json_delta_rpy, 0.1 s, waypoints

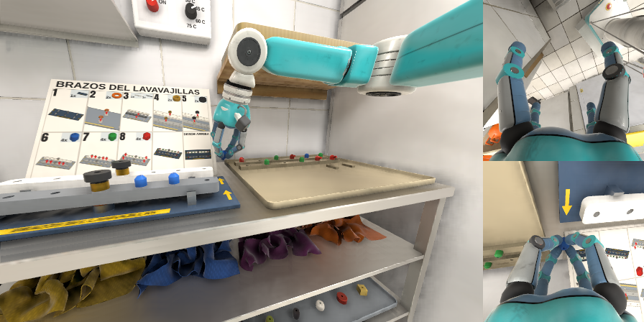R 511 -244 77, 39 3 -92, 82 44 36, 11, tips 0 -12 123, 13 0 122, 0 13 123, -12 0 123. L 296 341 127, 0 0 -100, 0 -100 0, 126, tips 0 73 123, 73 0 123, 0 -73 123, -73 0 123. Base. Head -34 12. Camera 155 -52 136, 81 -55 -20, -56 -83 0

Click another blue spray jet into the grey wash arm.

{"right": {"position": {"x": 3.6, "y": 74.4, "z": 9.9}, "rotation": {"roll": -1.5, "pitch": 5.1, "yaw": -0.1}, "grip": 0.00, "thumb": {"thumb_x": 0.0, "thumb_y": 10.6, "thumb_z": -5.8}, "index": {"index_x": -12.2, "index_y": 0.0, "index_z": -6.2}, "middle": {"middle_x": 0.0, "middle_y": -15.6, "middle_z": -8.3}, "ring": {"ring_x": 14.6, "ring_y": 0.0, "ring_z": -7.9}}, "left": {"position": {"x": -0.7, "y": -0.7, "z": -1.3}, "rotation": {"roll": 0.0, "pitch": -0.2, "yaw": 0.0}}, "head": {"pan": 0.8, "tilt": 0.3}}
